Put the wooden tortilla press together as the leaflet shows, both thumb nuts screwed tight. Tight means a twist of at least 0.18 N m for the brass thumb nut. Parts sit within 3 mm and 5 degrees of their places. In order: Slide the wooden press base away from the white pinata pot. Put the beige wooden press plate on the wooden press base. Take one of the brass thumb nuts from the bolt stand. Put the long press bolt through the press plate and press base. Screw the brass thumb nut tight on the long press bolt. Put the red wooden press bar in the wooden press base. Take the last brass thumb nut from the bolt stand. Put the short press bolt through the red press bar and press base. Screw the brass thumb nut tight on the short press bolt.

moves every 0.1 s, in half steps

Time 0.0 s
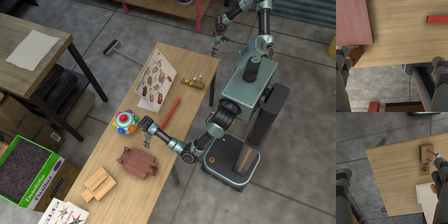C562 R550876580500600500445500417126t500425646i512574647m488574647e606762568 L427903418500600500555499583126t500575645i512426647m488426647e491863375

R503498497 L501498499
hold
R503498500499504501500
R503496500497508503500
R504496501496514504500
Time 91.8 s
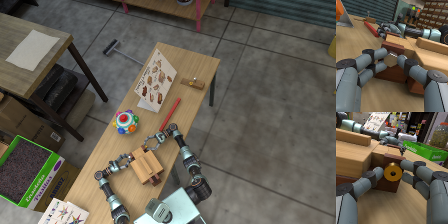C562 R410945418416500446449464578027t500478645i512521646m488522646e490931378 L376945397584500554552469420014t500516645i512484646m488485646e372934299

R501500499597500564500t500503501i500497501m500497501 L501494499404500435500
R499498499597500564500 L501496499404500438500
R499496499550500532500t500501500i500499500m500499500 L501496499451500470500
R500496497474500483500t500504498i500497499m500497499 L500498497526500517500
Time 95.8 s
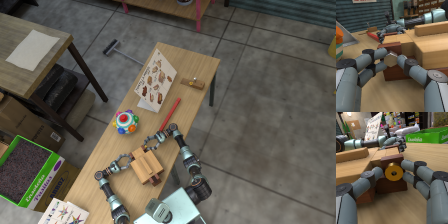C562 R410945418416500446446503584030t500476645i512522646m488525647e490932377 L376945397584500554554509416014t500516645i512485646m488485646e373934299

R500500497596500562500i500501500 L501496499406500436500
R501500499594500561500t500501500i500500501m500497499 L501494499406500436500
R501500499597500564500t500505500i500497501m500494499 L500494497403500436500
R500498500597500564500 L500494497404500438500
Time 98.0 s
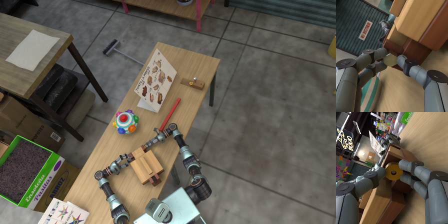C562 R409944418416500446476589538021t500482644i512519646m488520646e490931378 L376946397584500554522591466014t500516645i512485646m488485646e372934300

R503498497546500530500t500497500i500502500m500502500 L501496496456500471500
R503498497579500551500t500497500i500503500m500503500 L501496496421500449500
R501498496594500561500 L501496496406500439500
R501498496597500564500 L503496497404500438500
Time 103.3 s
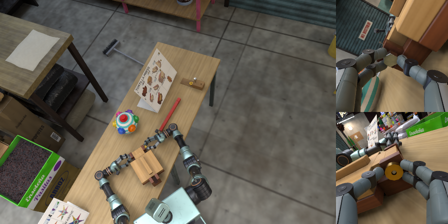C562 R410945418416500446451542576027t500478645i512521646m488524647e490932377 L377945397584501555522592466014t500516645i512485646m488485646e372934300

R500498497597500564500
R500500497597500564500t500499500i500501500
R500500497597500564500t500498500i500502500
R499498499596500562500t500503501i500497501m500494500
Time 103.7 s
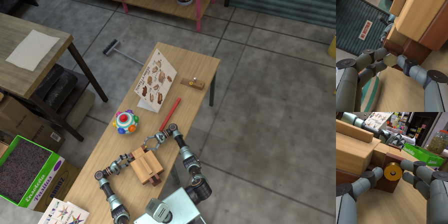C562 R409945418416500446452453574029t500477645i512522646m488524647e490932377 L377946397584501555522592466014t500516645i512485646m488485646e372934300

R499498499596500562500
R499498499576500548500m500494500
R500498497506500503500t500502499i500499499m500498499
R500496497439500460500t500510496i500494497m500494497
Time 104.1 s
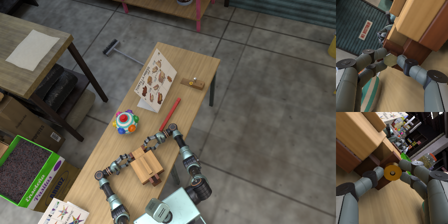C562 R409945418416500446462428558023t500479646i512518646m488520647e490931378 L377945397584501555522592466014t500516645i512485646m488485646e372934300

R501496496407500441500t500516493i500490496m500489496
R501496496406500439500t500517493i500489496m500487495
R503496497406500439500t500517493i500488496m500484494
R503496497403500436500t500517493m500483494
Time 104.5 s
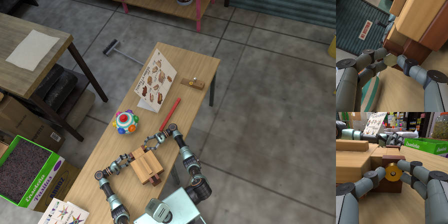C562 R409945418416500446446501584019t500482644i512516645m488520646e490932377 L377945397584501555522591466014t500516645i512485646m488485646e372934300

R501496499404500438500t500518493i500487496m500482494
R501496499404500438500t500515494i500489497m500485495
R503496497403498436500t500506498i500496499m500494499
R503496497407498438500t500499500i500501500m500501500
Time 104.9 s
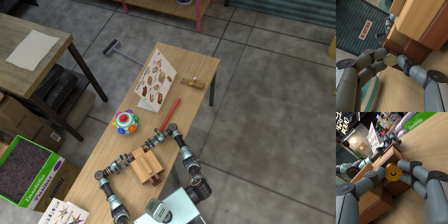C562 R409945418416500446464575555020t500482645i512517646m488520647e490931378 L377946397584501555522591466014t500516645i512485646m488485646e372934300

R501496496466500478500t500498500i500502500m500502500
R503496494543500528500t500497499i500502499m500502499
R503498494586500555500t500497500i500502499m500502499
R501498496597500564500
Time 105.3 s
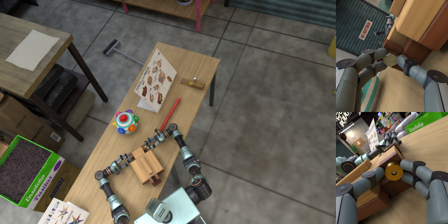C562 R409945418416500446453549573026t500478644i512521646m488523646e490932377 L377945397584501555522592466014t500516645i512485646m488485646e372934300

R500498497597500564500m500501500
R500500497599500565500
R500500497599500565500t500499500i500502500
R500500497596500562500t500498500i500503501
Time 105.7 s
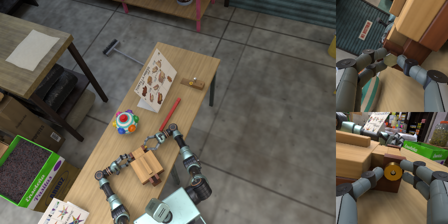C562 R409945418416500446449467579028t500477645i512521645m488524646e490932377 L377946397584501555522592466014t500516645i512485646m488485646e372934300

R499498499596500562500t500503501i500498502m500496501
R499498499597500564500i500498501m500496500
R500498497563500539500i500496500m500495500
R500498497487500490500t500501500i500499500m500499500
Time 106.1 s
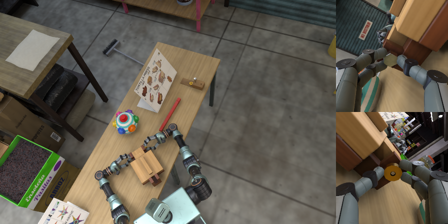C562 R409945418416500446468419549024t500479646i512519646m488521647e490931378 L377945397584501555522592466014t500516645i512485646m488485646e372934300

R500496497430500454500t500508497i500494498m500494498
R501494496409500439500t500516493i500489496m500488496
R501494496404500438500t500519491i500486494m500484494
R503496497403500436500t500514495i500491497m500487496
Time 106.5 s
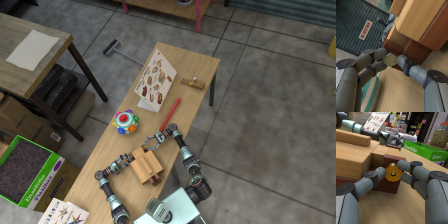C562 R409945418416500446446484583019t500482644i512516645m488520646e490932377 L377945397584501555522591466014t500516645i512484646m488485646e372934300

R501496499403500436500m500486495 Li500519492m500518492
R501496499403500436500t500516494i500489497m500484495
R501496499403500436500t500518493i500488496m500483494
R501496499401500435500t500515494i500490497m500485495
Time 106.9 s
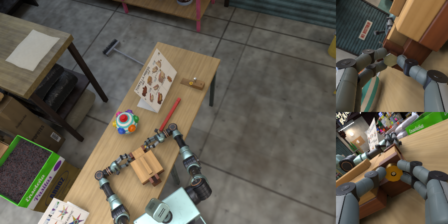C562 R409944418416500446457562566018t500483645i512516646m488520646e490931378 L377946397584501555522591466014t500516645i512484646m488485646e372934300

R501496496406500439500i500489496m500484494
R501496496440500461500t500514494m500484495
R503496494477500486500t500513495i500490497m500485495
R503496494 L500496494
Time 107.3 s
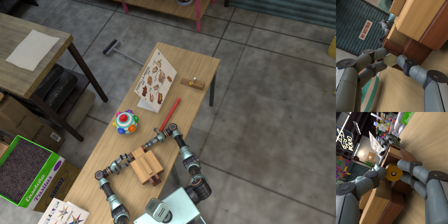C562 R409944418416500446476589538019t500483645i512517646m488520647e490931377 L377946397584501555522591466014t500516645i512484646m488485646e372934300

R503496494500498500500
Rt500512495m500486495
Rt500511496i500491497
Rt500508497i500493498m500489497
R504496493501500501500t500503499i500498499m500496499
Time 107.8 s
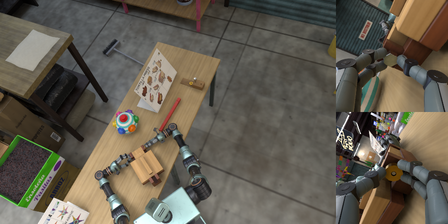C562 R409944418416500446476590537019t500482645i512517646m488520647e490931378 L377945397584501555522591466014t500516645i512484646m488485646e373934300

R504498493507500504500t500499500i500501500m500501500
R504498493536500524500t500498500i500502500m500502500
R503498491567500543500t500497500i500503500m500503500
R501498493583500555500t500497500i500502500m500503500
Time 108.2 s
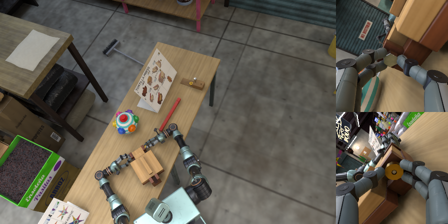C562 R409945418416500446463573558025t500480645i512521647m488523647e491932377 L377945397584501555522592466014t500516645i512484646m488485646e373934300

R501498496586498555500t500497500m500502500
R500498497586500555500m500500499
R500498497587500557500m500499500
R500500497586500555500t500499500i500501500
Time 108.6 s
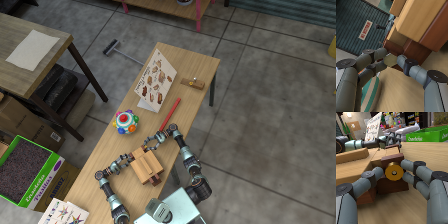C562 R410945417416500446447517583029t500477645i512522647m488524647e490932377 L377945397584501555522592466014t500516645i512484646m488485646e373934300

R500500497587500557500t500503500i500496500m500496500
R500500497587500557500t500504500i500495500m500495500
R500498497576500548500m500494500
R500498497517500511500t500501499i500499499m500498499
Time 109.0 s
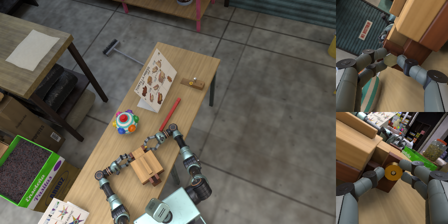C562 R409945418416500446454446571024t500480645i512519647m488521647e490932377 L377945397584501555522591466014t500516645i512484646m488485646e373934300

R500498497454500470500t500509496i500493497m500493497
R500496497420500447500t500518493i500487495m500487495
R501496496413500443500t500521491i500484494m500482493
R503496497414500445500t500521491i500484494m500481493
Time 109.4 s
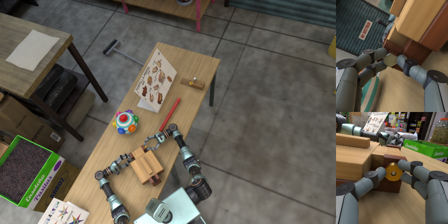C562 R409945417416500446446490584019t500483644i512517646m488521646e490932377 L377945397584501555522591466014t500516645i512484646m488485646e373934300

R501496499414500445500i500483494m500480493
R501496499413500443500t500519491i500484494
R501498496416500443500t500514494i500488496m500485495
R501498496413498443500t500505499i500496499m500495499
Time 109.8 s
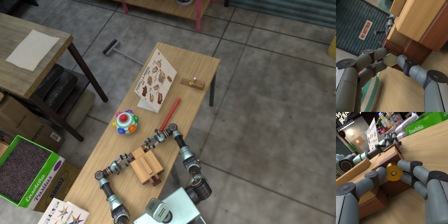C562 R409945418416500446457560567019t500483644i512517646m488521646e490932377 L377945397584501555522591466014t500516645i512484646m488485646e373934300

R501498496424498452500t500499500i500501500m500501500
R503498494483500489500t500498500i500502500m500502500
R504498493549500530500t500497500i500503500m500503500
R503498494580500553500
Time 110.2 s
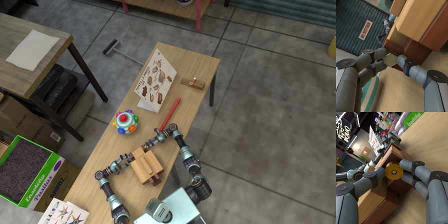C562 R409945418416500446466579552024t500481644i512520646m488523647e490932377 L377945397584501555522591466014t500516645i512484646m488485646e373934300

R501498496586500555500i500500499m500501500
R499498496586500555500m500499500
R500500497587500557500
R500498497587500557500
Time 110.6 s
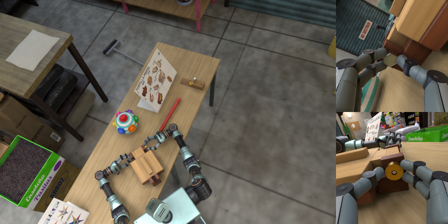C562 R410945417416500446446507584026t500479645i512521646m488523647e490932377 L377945397584501555522592466014t500516645i512484646m488485646e373934300

R500498497587500557500t500502501i500498501m500496500
R500500497586500555500t500503501i500497501m500495500
R500500497576500548500i500497501m500495500
R500496497519500512500t500503499i500498499m500496499
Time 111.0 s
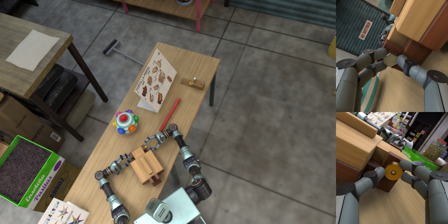C562 R409946418416500446454446571023t500480646i512520647m488521647e490932377 L377945397584501555522592466014t500516645i512484646m488485646e373934300

R500496497454500470500t500512495i500492497m500490496
R500496497421500449500t500514494i500491497m500489496
R501496496413500443500t500512495i500493498
R503496497413500443500t500512496i500493498m500488497
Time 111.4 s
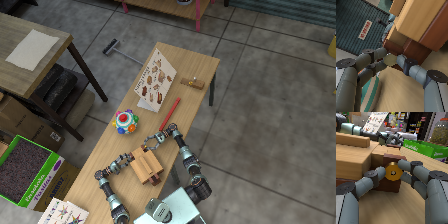C562 R409945418416500446447480582020t500482645i512517646m488521647e490932377 L377945397584501555522591466014t500516645i512484646m488485646e373934300

R503496497413500443500t500511496m500488496
R500496497413500443500t500513495i500491497m500486495
R500496497416498443500t500514495i500490497m500485495
R501496496413498443500t500515494m500484495
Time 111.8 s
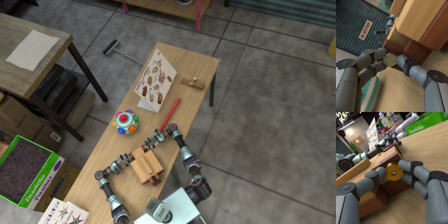C562 R409945418416500446456559568019t500483645i512518646m488521647e490932377 L377945397584501555522591466014t500516645i512484646m488485646e373934300

R501496496419500446500t500514495m500485495
R501498496447500465500t500513495
hold
R503498494t500512495i500491497m500486495
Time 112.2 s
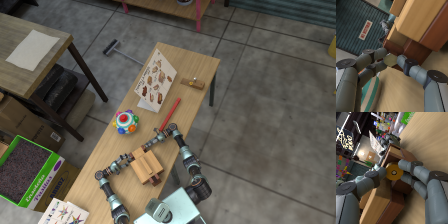C562 R409944418416500446475589538019t500483645i512518646m488521647e490931378 L377945397584501555522591466014t500516645i512484646m488485646e373934300

Rt500511495
Rt500508497i500494498m500490497
Rt500503499i500498499m500497499
R503498494506500503500t500499500i500501500m500501500 L499498496499500499500
R503498494530500518500t500498500i500502500m500502500 L499498496490500493500
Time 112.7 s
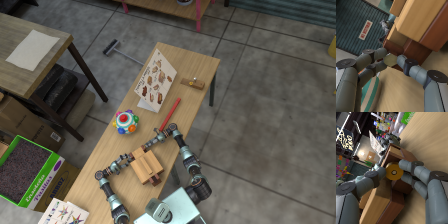C562 R409944418416500446475589539021t500482645i512519646m488522647e490932377 L377945397584500555522591466014t500516645i512484646m488485646e373934300

R503498494556500537500t500497500i500503500m500503500 L499496496481500488500
R503498494570500546500t500496500i500503500m500504500 L499496496477500486500
R501500496573500548500m500503500 L499496496476500485500
R500498497573500548500m500501500 L499496496476500485500
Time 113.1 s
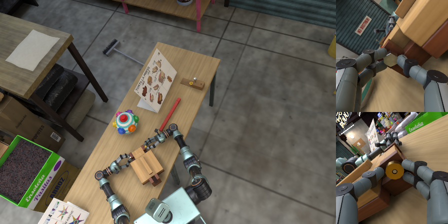C562 R410945417416500446456558568029t500479645i512524647m488525647e491932377 L377945397584501555529584454014t500516645i512485646m488485646e373934300

R500498497574500547500t500504501m500495500 L499496496476500482500
R500498497574500547500t500510500m500487499 L499496496476500482500
R500500497567500543500t500510500m500487500 L499496496479500485500
R500498497543500528500t500501500m500495500 L499496496486500492500
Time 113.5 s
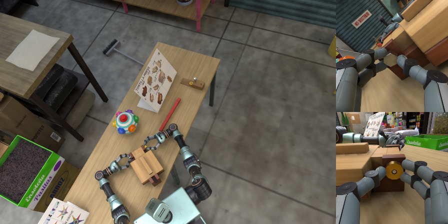C562 R410945418416500446446493584022t500483646i512523646m488520648e490932377 L377945397584500554539570440014t500516645i512484646m488485646e373934300

Rt500510495i500492498m500493497
Rt500520490i500484495m500486493 L499496496499500499500
R500496494497500497500t500527485i500479493m500480491
R500494497477500486500t500524488i500483494m500482492 L499496496507500504500
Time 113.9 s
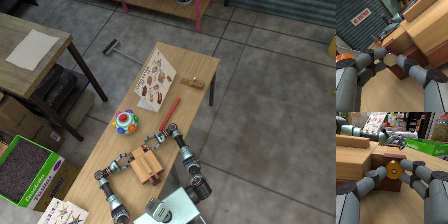C562 R409945417416500446446485583018t500484645i512521646m488519646e490932377 L377945397584501554540567438014t500516645i512484646m488485646e373934300

R501494499456500471500t500518492i500488496m500487495 L499496496516500510500
R500494497444500463500t500517492 L499498496519500512500
R500494497441500463500m500486495 L499498496520500514500
R501496499441500463500 L499498496521500512500
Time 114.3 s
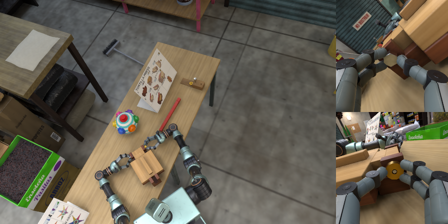C562 R409945417416500446448528581019t500484645i512521646m488519646e491932377 L377945397584501555534577446014t500516645i512484646m488485646e373934300

R501496499441498463500 L499498496521500512500
R501496499443500461500t500520490i500486495m500484493 L499498496520500514500
R500496497441500460500t500523488i500484494m500482492 L499496496521500515500
R501498499441500463500t500525487i500482494m500480492 L499496496521500515500
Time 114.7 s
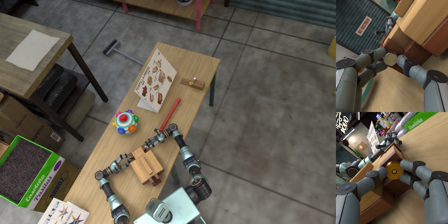C562 R409944418416500446462571559018t500484645i512521646m488519646e490932377 L377946397584501555527586458014t500516645i512483646m488486646e373934300

R501498499444500465500i500482493 L500496494520502514500
R501498499466500478500
R501498499487500490500 L501496493506500503500
R501498499
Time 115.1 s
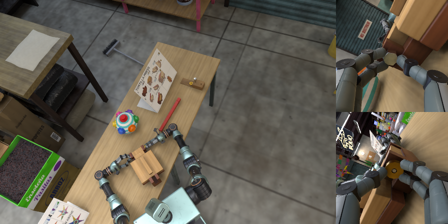C562 R409944417416500445475589538018t500484645i512521646m488518646e490932377 L376946397584501555522591465014t500516645i512483646m488487646e372934300

hold
Li500522491m500515493
hold
Rt500519491i500486495m500486495 Lt500474486i500523490m500516492
R500498500t500507498i500495499m500495499 Lt500473485i500524489m500517491
R497498500506500503500t500499500i500501500m500501500
R497496500534500522500t500498500i500502500m500502500
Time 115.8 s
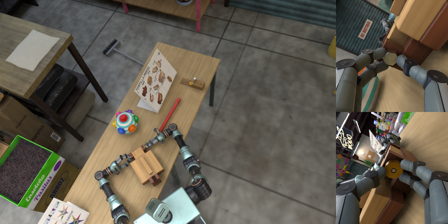C562 R409945418416500445474588539021t500482646i512521646m488518646e490932377 L376946397584501555522591465013t500515645i512483646m488487646e372934300

R499496499564500543500t500498499i500504500m500504500 L501496496
R500498497581500554500t500498499i500504500m500504500
R501500496587500557500t500498500i500502500
R501500496586500555500t500498500i500499500
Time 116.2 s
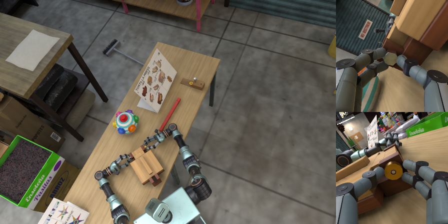C562 R409945418416500445449535579028t500479645i512525646m488523646e490931378 L376946397584501555522591465013t500515645i512483646m488488645e372934300

R503500497586500555500i500497500
R503498497587500557500t500498500
R503498497581500554500t500503500i500497500m500496500
R500498497550500532500t500510500i500490500m500489500
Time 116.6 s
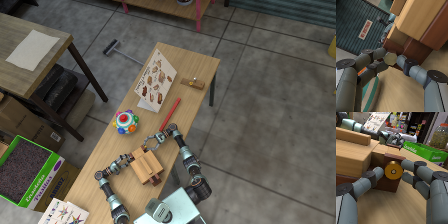C562 R409945418416500446449467579026t500479645i512522646m488522646e490931377 L376946397584501555522591465013t500515645i512483646m488488645e372934300

R500498497517500511500i500489500m500489500
Rt500500499i500499500m500500499
R499496496500500500500t500511495i500494497m500493496
Rt500522489i500485493m500484493
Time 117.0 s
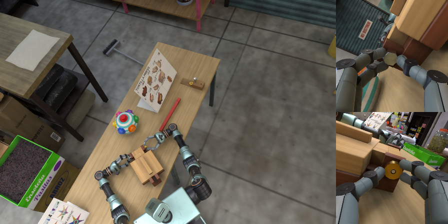C562 R409945418416500446449463578022t500480645i512519647m488519646e490931378 L376946397584501555522591465013t500515645i512483646m488488645e372934300

R501498496494500497500t500530484i500479490m500478490
R503496497471500481500i500480491m500479491
R503496497447500465500i500479491m500477491
R501496499434500456500i500480492
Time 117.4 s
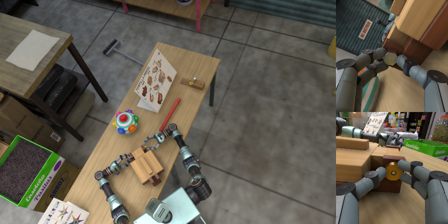C562 R409945418416500446446492584018t500483644i512516645m488520646e490931377 L376946397584501555522591465013t500515645i512483646m488488645e372934300

R501498499429500453500t500527486i500482493m500475490
R501500499427500452500
R501502499429500453500
R501502499427500452500
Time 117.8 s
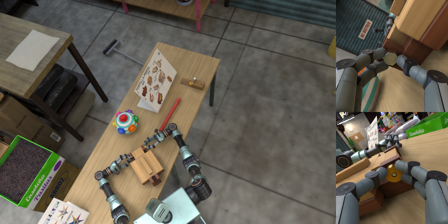C562 R409944418416500446451543576016t500484644i512512644m488521647e490931378 L376946397584501555522591465013t500515645i512483646m488488645e372934300

R503506497431500453500i500488495m500472488
R504508493456500471500i500492496m500471487
R503508491480500486500t500524488i500496498m500469486 Lm500516493
hold
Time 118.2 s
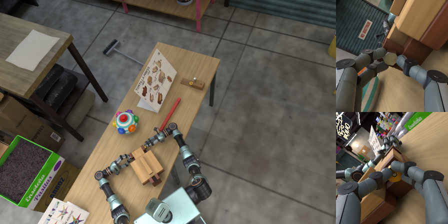C562 R409943419416499446463574556006t500492640i512506642m488522647e490931378 L376946397584501555522591465013t500515644i512483646m488488645e372934300

Ri500490495m500472488
hold
R500508489
Ri500491495m500472489
Rt500511495i500497498m500479492
Rt500495502i500510502m500493497
Rt500483504i500518504m500502499
Rt500481505i500521504m500503499
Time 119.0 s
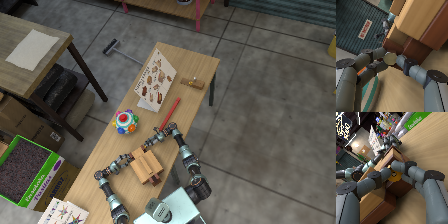C562 R409943419416499446463574556008t500490641i512507642m488523647e490931378 L376946397584501555522591465013t500515644i512483646m488488646e372934300

Rt500478506i500524505
Ri500524505m500502500
Rt500497501i500526506
R498508490t500502500i500525505 Lt500479490i500519492m500512495
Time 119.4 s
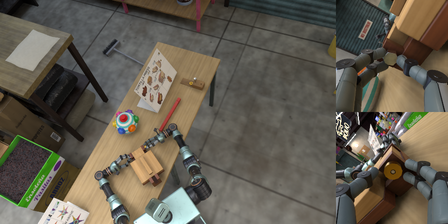C562 R409945418416500446464575556042t500470646i512532648m488526647e490932377 L376946397584500555522591465013t500515644i512483646m488488646e372934300

Rt500504499i500501500 Lt500493497i500507498m500504498
Ri500492499m500499500 Lt500501500i500499500m500499500
Ri500490499 Lt500502500i500498500m500498500
Ri500494499 Lt500502500i500497500m500497500
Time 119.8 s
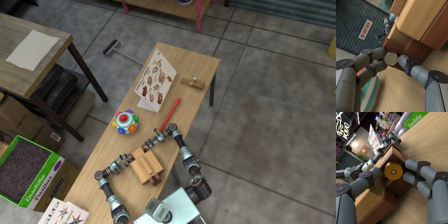C562 R409944418416500446464575556037t500473645i512529647m488526647e490932377 L376945397584501555522591465018t500518645i512481646m488486646e372934300

Lt500503500i500496500m500496500
Ri500498500 Lt500505500i500496500m500492500
Ri500499500 Lt500506500i500498500m500492500
Lt500506500m500495500
